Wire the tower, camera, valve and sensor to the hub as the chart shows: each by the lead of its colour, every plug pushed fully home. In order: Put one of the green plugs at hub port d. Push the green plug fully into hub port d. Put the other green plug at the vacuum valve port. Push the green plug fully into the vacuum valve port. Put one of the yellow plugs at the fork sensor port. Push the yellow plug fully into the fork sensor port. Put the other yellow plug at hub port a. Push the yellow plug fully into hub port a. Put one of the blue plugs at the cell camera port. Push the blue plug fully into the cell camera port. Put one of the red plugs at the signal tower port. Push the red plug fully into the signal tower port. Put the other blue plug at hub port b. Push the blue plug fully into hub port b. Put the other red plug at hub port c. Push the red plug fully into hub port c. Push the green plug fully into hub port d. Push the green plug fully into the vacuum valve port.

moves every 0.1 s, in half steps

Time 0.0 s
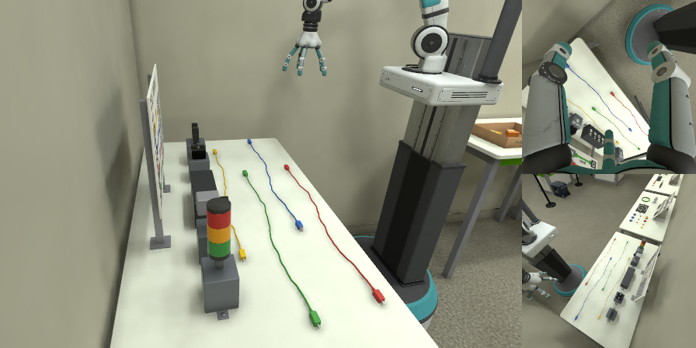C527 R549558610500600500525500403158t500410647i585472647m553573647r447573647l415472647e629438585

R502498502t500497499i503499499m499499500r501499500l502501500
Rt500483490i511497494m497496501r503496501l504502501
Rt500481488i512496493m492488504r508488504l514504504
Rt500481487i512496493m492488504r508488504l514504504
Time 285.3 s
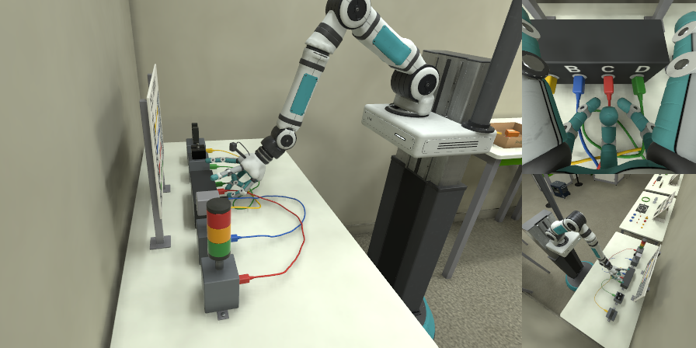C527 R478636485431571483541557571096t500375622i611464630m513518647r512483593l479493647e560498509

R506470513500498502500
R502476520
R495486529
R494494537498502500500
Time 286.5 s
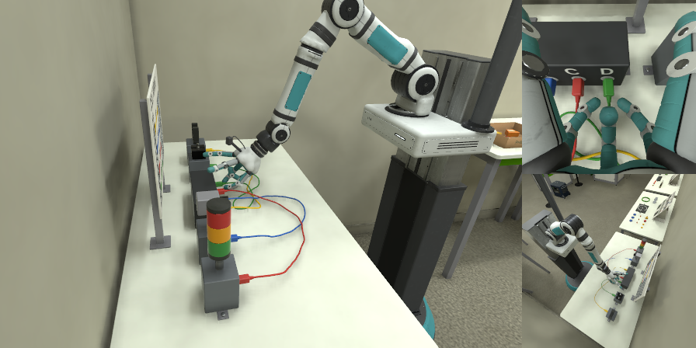C527 R474637498432571483541557571096t500375622i611464630m513518647r512483593l479493647e558499516

hold
hold
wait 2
Rm497495500l506502500
hold
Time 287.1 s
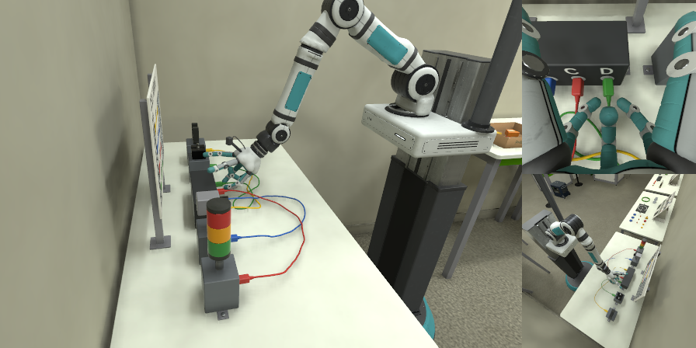C527 R474637498432571483541557571095t500375622i611464630m512517647r512483593l481494647e558499516

Rm497495500
Rm497495500l506502500
Rm497495500l506502500
Rm497495499
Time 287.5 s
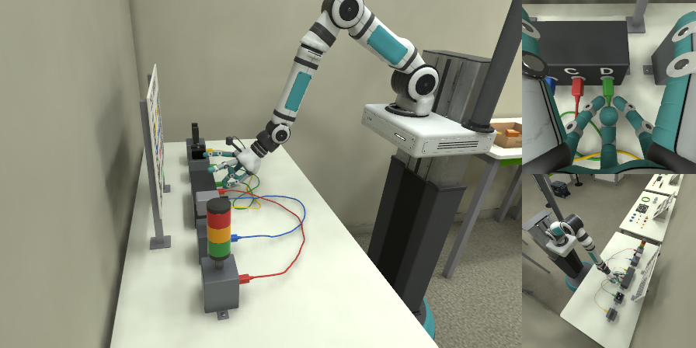C527 R474637498432571483541557571090t500375622i611464630m508511647r512483593l487496647e558499516

Rm496495499l507502498
Rm496495499l507502498
Rm497496499l507502498
Rm495494497l508502497
Rm494493496l510503496
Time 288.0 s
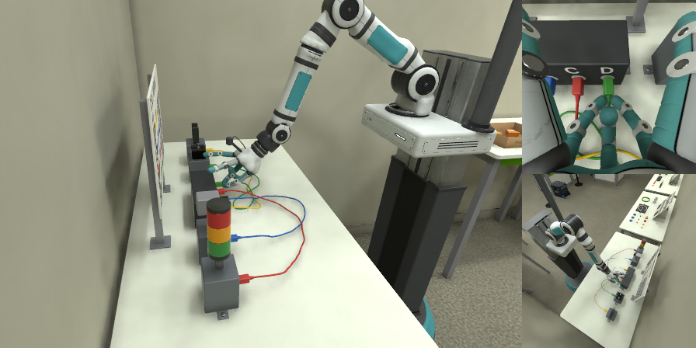C527 R475637498432571483541557571088t500375622i611464630m506508647r512483593l490497648e558499516

Rm493492495l512504493
Rm492491493
R498498500m491491492
R496498498m490491493
R494496499
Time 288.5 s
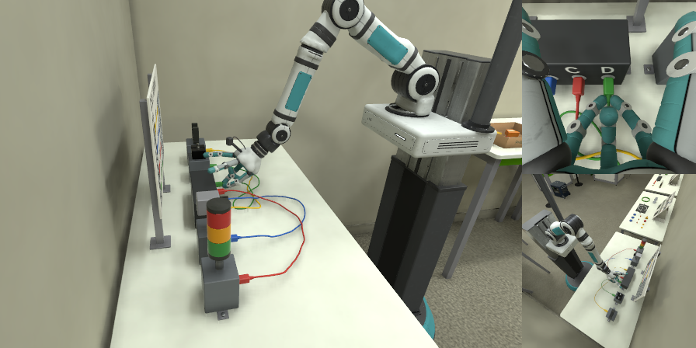C527 R475637497432571483541557571087t500375622i611464630m505507647r512483593l490496648e558499516

R492496499
R492496499500500502500
R490496499
hold
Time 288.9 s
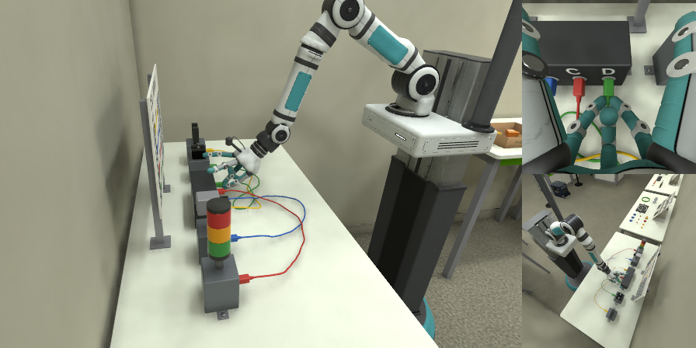C527 R474637497432571483541557571087t500375622i611464630m504508647r512483593l489498648e558500516

R488494501
R488494499
R488494499
R488496497
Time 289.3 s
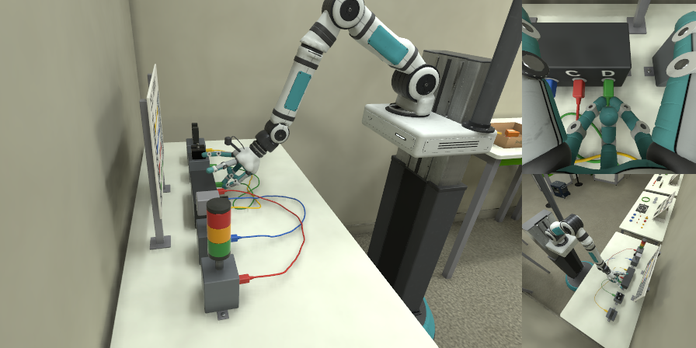C527 R474637497432571483541557571088t500375622i611464630m503509647r512483593l488499648e558500516

R486496498m502494497l509498495
R484494498m504492497l513497494
R484494498m505490496l515495493
R482494498m502487494l515495493
R480492498m500485492
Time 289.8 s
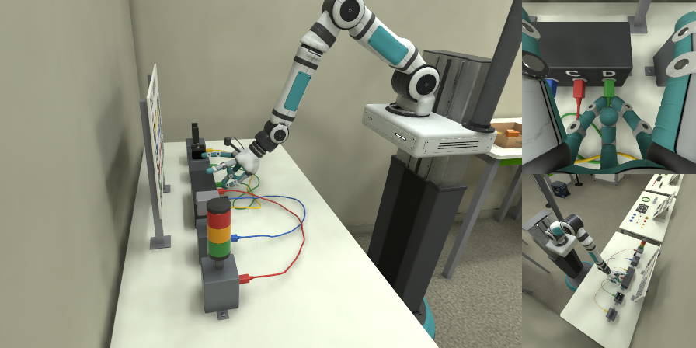C527 R474637497433572483542556571088t500375622i611464630m506509647r512483593l490499647e558500516

Rm500486493l515495492
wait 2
R482490500
R486492500
R490492501
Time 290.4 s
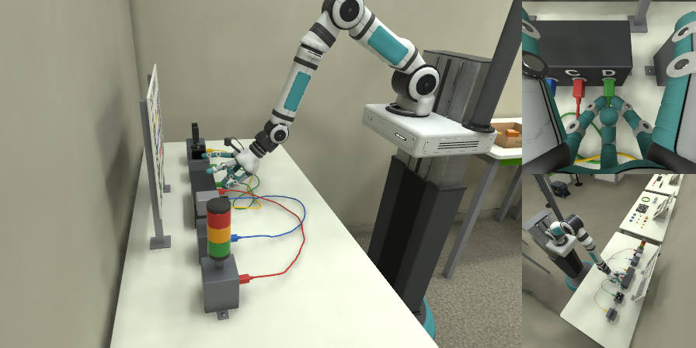C527 R474638497433572483542556571088t500375622i611464630m506507646r512483593l490497647e558500516

R492492501
R494492501
R496492502
R500492502
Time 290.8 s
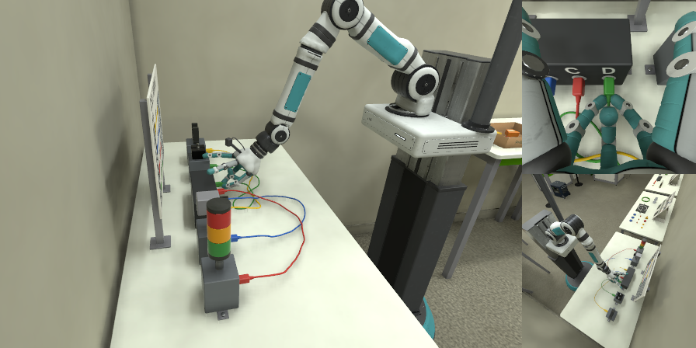C527 R474638497432572483542557571088t500375622i611464630m508505645r512483593l492495646e558500516

R502492504
R502492504m493501500l503505499
R504494504m490501499l504510497
Rm489501499l505511497
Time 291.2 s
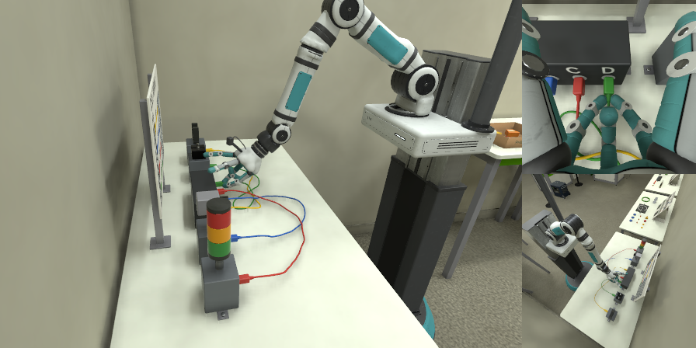C527 R475637497431571483541557571088t500375622i611464630m506507647r512483593l490497648e558499516

Rm488499497l507512494
Rm487496494l510510492
Rl511507492
Rm499508500l493502500
Rm500507500
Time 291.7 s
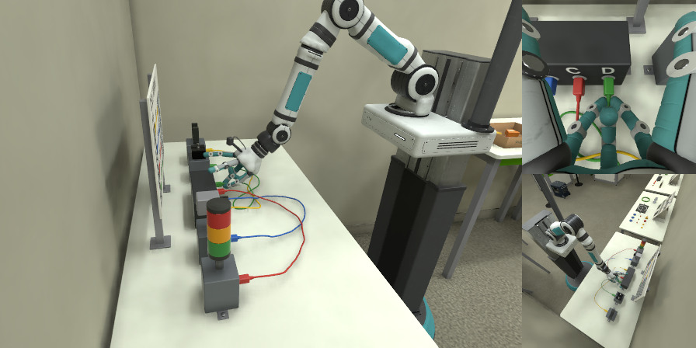C527 R475637497431570483541557571088t500375622i611464630m503510648r512483593l489500647e558499516

Rm501506500l493501500
Rm506503500l495496500
Rm508502500l496493500
Rm508502500l496493500
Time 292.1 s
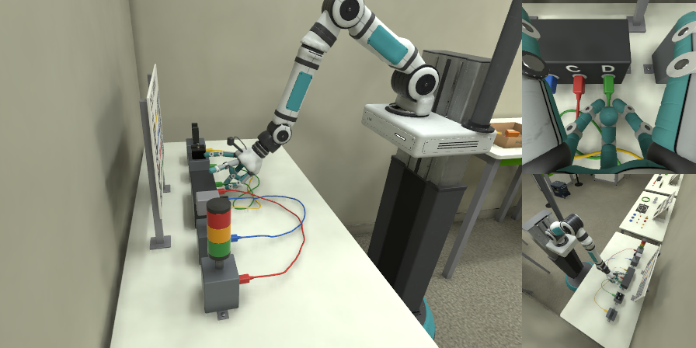C527 R475637497431571483541557571093t500375622i611464630m507516647r512483593l482499647e558499516

Rm506503500l497495500
Rm504502499
hold
Rl499499500
